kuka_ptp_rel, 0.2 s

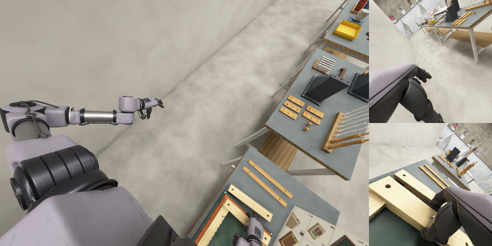R joints -31 20 95 14 -27 4, 273 -396 41, 0 -5 -100, 100 2 0, 43, tips 14 18 124, 23 76 125, 5 77 125, -13 77 122, -33 71 109. L joints -44 71 122 14 -35 59, 361 437 260, 0 0 -100, -100 0 0, 96, tips 15 12 123, 26 -105 124, 5 -106 125, -16 -106 122, -40 -102 103. Torso joints 743. Base. Camera 204 40 954, 30 27 -92, 67 -74 0

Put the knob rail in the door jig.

R: PTP_REL {A1 0.24, A2 -0.13, A3 -0.38, A4 0.14, A5 0.12, A6 -0.28}
R: GRIP(28.1)
L: PTP_REL {A1 -0.10, A2 0.15, A3 -0.03, A4 -0.12, A5 0.10, A6 0.24}
